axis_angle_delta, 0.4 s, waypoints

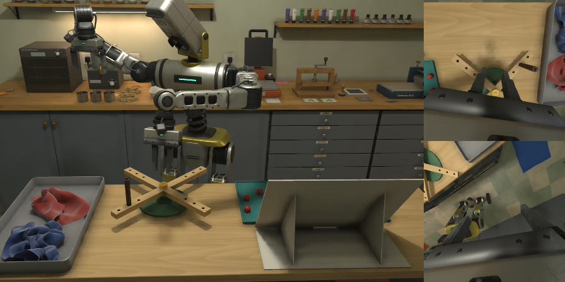R 251 -353 408, 0 0 -100, 0 -100 0, 110. L 570 66 203, 26 1 -97, 5 -100 0, 33. Base. Camera 1553 485 761, -88 -23 -40, -26 97 1

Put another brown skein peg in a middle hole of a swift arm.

right position: 0.0 0.0 0.0; rotation: -1.00 -0.08 -0.01 0.1
left position: -4.6 14.0 -0.3; rotation: 0.00 0.05 1.00 10.6
base: 0.0 0.0 0.0
